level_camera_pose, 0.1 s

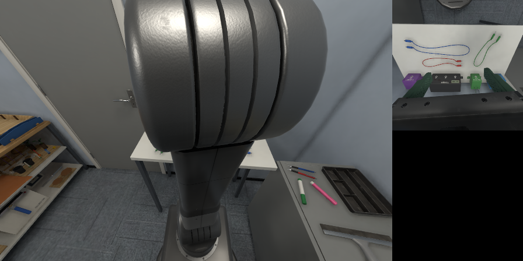R 13 272 521, 0 98 21, -100 1 -1, 110. Base. Head 1 41. Camera 1505, 0 65 76, 100 0 0
R503568380500598521400501499110 B500500500 E500500

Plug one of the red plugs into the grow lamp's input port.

R504575386496597522402500482070
